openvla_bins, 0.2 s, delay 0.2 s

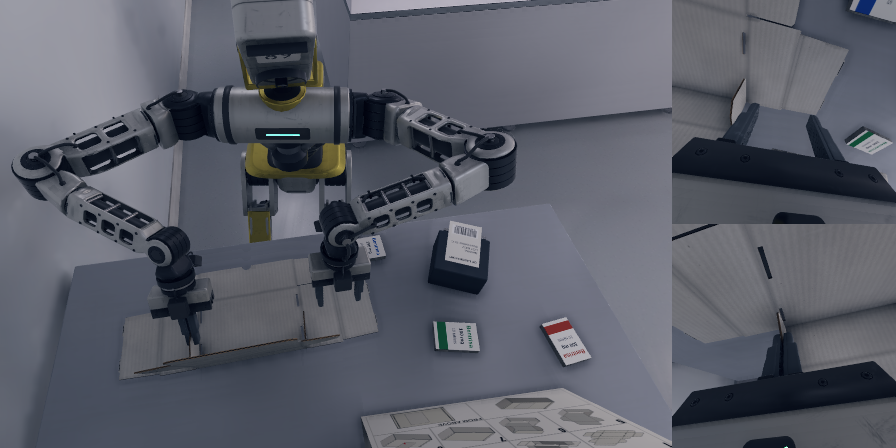R -292 232 843, 8 91 40, 98 -14 12, 2. L 6 150 852, 0 72 70, 98 -13 13, 67. Base. Camera 887, 1 -57 -82

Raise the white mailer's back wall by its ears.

128 126 134 108 131 126 0 142 133 151 139 123 132 185 128 128 128
